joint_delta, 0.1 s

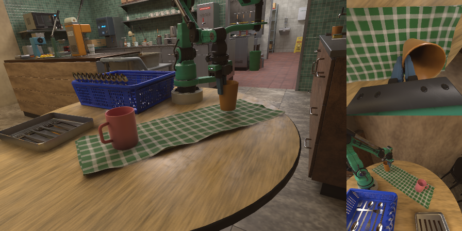R joints -9 1 131 6 91 -11, 243 56 93, -4 10 -99, -34 93 10, 4. Camera 868 -243 278, -91 18 -36, 22 97 -8

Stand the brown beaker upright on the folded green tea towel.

R540548520500500505496
